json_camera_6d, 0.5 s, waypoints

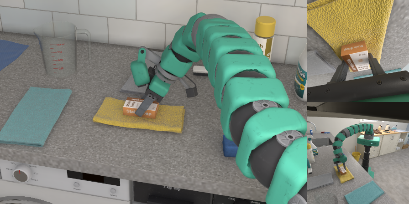R -30 10 1410, -50 66 56, -19 54 -82, 49. Camera 827, 1 -83 -56
{"arm": {"position": [-0.030, 0.010, 1.410], "rotation": [0.845, 0.515, 0.141, -0.193, 0.541, -0.818], "gripper": 0.049}}

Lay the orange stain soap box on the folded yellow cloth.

{"arm": {"position": [-0.028, 0.009, 1.408], "rotation": [0.847, 0.511, 0.147, -0.184, 0.542, -0.820], "gripper": 0.072}}
